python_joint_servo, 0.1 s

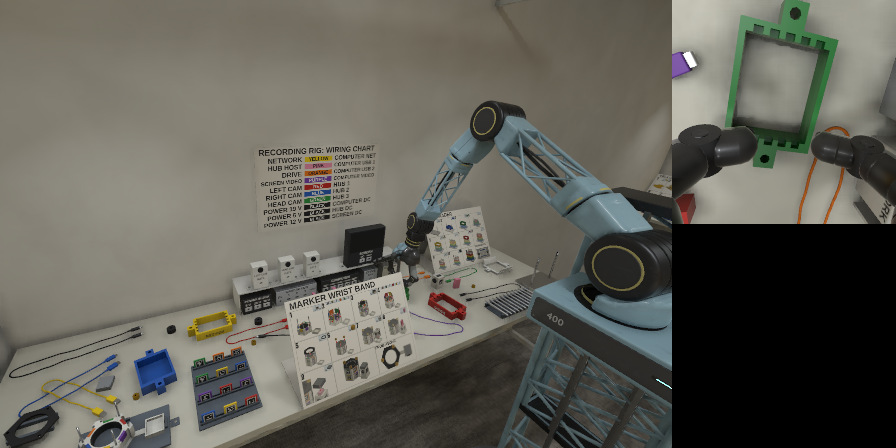R joints 98 57 7 100 13 16 -23, 72 -699 886, 15 -13 -98, 11 -98 15, 37, tips 0 -31 157, 30 125 157, 0 30 160, -30 125 157. Torso joints 690. Base. Camera 896 219 1636, -44 -81 -39, -88 46 5
arm.servo_j([1.708, 1.002, 0.119, 1.742, 0.224, 0.287, -0.408])
arm.gripper.move(0.037)
arm.move_thumb(0.000, -0.031, 0.157)
arm.move_index(0.030, 0.125, 0.157)
arm.move_middle(0.000, 0.030, 0.160)
arm.move_ring(-0.030, 0.125, 0.157)
torso.move(0.690)
base.move(0.000, 0.000, 0.000)

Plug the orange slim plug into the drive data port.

arm.servo_j([1.750, 1.026, 0.113, 1.727, 0.276, 0.262, -0.359])
arm.gripper.move(0.038)
arm.move_ring(-0.030, 0.124, 0.158)
